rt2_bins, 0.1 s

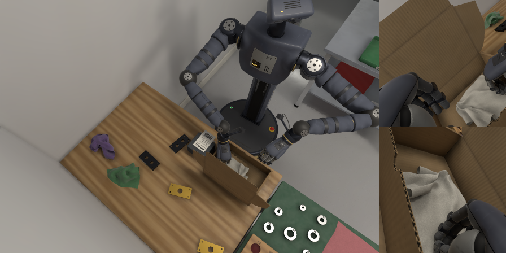R 554 73 17, 4 0 -100, 76 65 3, 0, tips 16 43 122, 21 57 124, 4 54 124, -13 54 122, -28 56 109. L 491 237 194, 20 -16 -97, -92 32 -24, 25, tips 15 -27 125, 21 -67 126, 4 -67 125, -12 -67 121, -28 -69 109. Base. Camera 1016 226 1386, -34 -29 -89, -56 82 -5

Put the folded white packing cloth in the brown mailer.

0 128 129 131 127 128 127 255 128 129 128 128 127 128 128 128 128 128 128 128 128 128 128 128 128 128 128 128 128 190 128 128 128 128 128 128 128 128 128 128 128 128 128 128 128 128 128 128
